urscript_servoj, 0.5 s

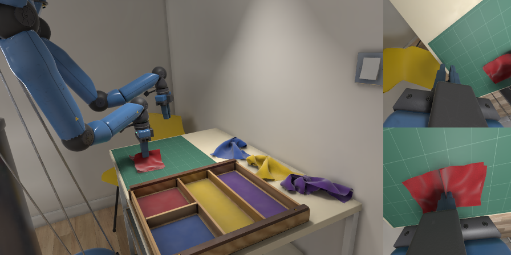R joints -38 12 90 0 -101 39, 415 51 832, 0 0 -100, -1 -100 0, 2. L joints 4 26 87 0 -108 -49, 596 249 933, 9 0 -100, -71 -70 -6, 12. Torso joints 712. Base. Camera 195 -1021 1286, 37 88 -31, 91 -41 -7
servoj([-0.6718, 0.2027, 1.5695, 0.0026, -1.7707, 0.6823]) # right
rq_move(248) # right
servoj([0.0647, 0.4496, 1.5224, 0.0008, -1.8865, -0.8576]) # left
rq_move(222) # left
set_torso([0.712])
set_base([0.000, 0.000, 0.0000])

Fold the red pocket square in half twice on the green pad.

servoj([-0.6810, 0.2305, 1.6596, 0.0026, -1.8902, 0.6919]) # right
rq_move(250) # right
set_base([0.000, 0.000, 0.0002])
